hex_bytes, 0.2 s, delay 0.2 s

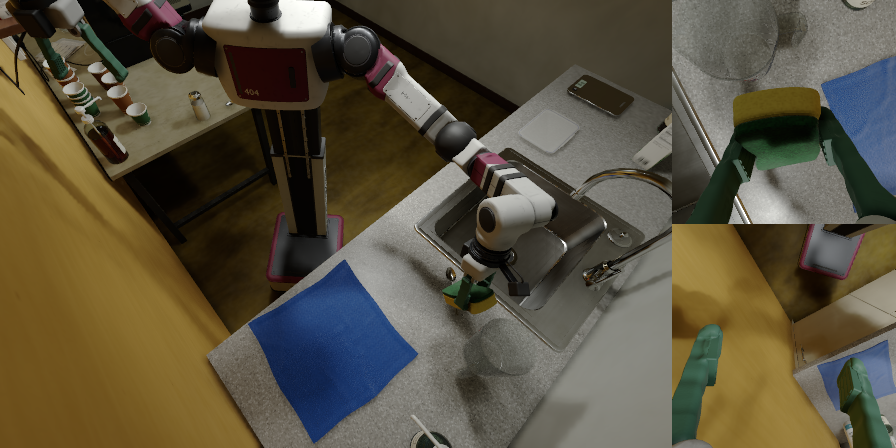R -450 367 545, 0 100 0, 100 0 -6, 100. L 291 651 222, 4 95 -32, -83 -14 -53, 49. Camera 1791, 1 86 51, 100 -1 0

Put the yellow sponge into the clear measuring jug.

800800800800800800000A6C7BD6FB838A168A085A
